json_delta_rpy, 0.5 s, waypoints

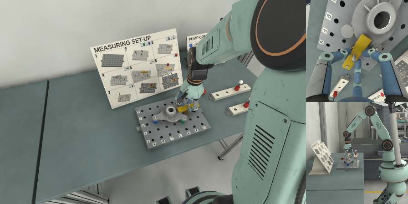R 388 -89 76, -2 1 -100, 100 3 -2, 26, tips 0 -24 147, 16 12 146, -16 12 145. Base. Head -18 52. Camera 45 187 624, 59 -19 -79, -31 -95 0

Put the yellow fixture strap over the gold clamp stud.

{"arm": {"position": {"x": -0.1, "y": 0.0, "z": -0.1}, "grip": 0.34, "thumb": {"thumb_x": 0.0, "thumb_y": -9.7, "thumb_z": -0.7}, "index": {"index_x": 11.4, "index_y": 4.0, "index_z": 1.0}, "middle": {"middle_x": -12.1, "middle_y": 4.2, "middle_z": 1.0}}, "base": {"forward": -0.2, "left": 0.0, "turn_left": 0.0}, "head": {"pan": 0.1, "tilt": 0.0}}
